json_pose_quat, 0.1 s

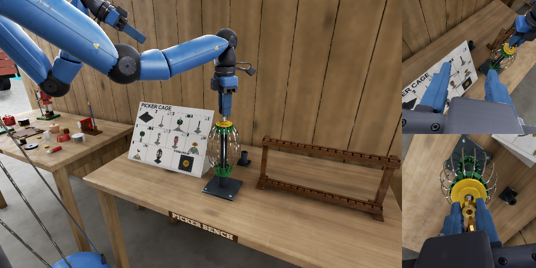R 668 -298 1075, 1 0 -100, 36 93 0, 20. L 530 3 1315, 69 -38 -61, -47 -88 0, 49. Base. Camera 149 -827 1309, 56 72 -40, 78 -62 -3
{"right": {"position": [0.668, -0.298, 1.075], "rotation": [0.003, 0.181, 0.983, -0.001], "gripper": 0.020}, "left": {"position": [0.530, 0.003, 1.315], "rotation": [0.109, 0.872, -0.218, 0.425], "gripper": 0.049}, "base": [0.000, 0.000, 0.000]}

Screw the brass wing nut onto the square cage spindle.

{"right": {"position": [0.668, -0.298, 1.072], "gripper": 0.000}, "left": {"position": [0.529, 0.003, 1.315]}}
